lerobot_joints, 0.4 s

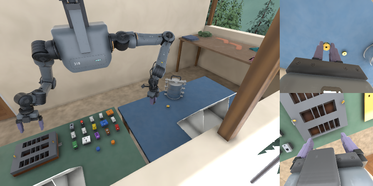R joints -33 16 13 139 51 -103 -51, 249 -427 150, 17 -18 -97, -1 -98 18, 94. L joints 48 89 -85 128 -59 -23 154, 243 406 102, 0 0 -100, -52 85 0, 23. Torso joints 508. Base. Camera 1008 37 835, -76 26 -60, 34 94 -3
{"right_j1.pos": -32.7, "right_j2.pos": 15.5, "right_j3.pos": 12.6, "right_j4.pos": 138.9, "right_j5.pos": 51.4, "right_j6.pos": -102.6, "right_j7.pos": -50.8, "right_grip.pos": 100, "left_j1.pos": 48.1, "left_j2.pos": 89.1, "left_j3.pos": -85.5, "left_j4.pos": 128.2, "left_j5.pos": -59.5, "left_j6.pos": -22.8, "left_j7.pos": 154.4, "left_grip.pos": 25, "t1.pos": 507.6, "forward.pos": 0.0, "left.pos": 0.0, "turn_left.pos": 0.0}

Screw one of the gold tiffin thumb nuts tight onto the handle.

{"right_j1.pos": -32.8, "right_j2.pos": 15.7, "right_j3.pos": 12.6, "right_j4.pos": 139.0, "right_j5.pos": 51.3, "right_j6.pos": -102.6, "right_j7.pos": -50.6, "right_grip.pos": 100, "left_j1.pos": 51.5, "left_j2.pos": 109.3, "left_j3.pos": -86.8, "left_j4.pos": 134.0, "left_j5.pos": -56.7, "left_j6.pos": -13.6, "left_j7.pos": 151.1, "left_grip.pos": 0, "t1.pos": 507.2, "forward.pos": 0.0, "left.pos": 0.1, "turn_left.pos": 0.0}
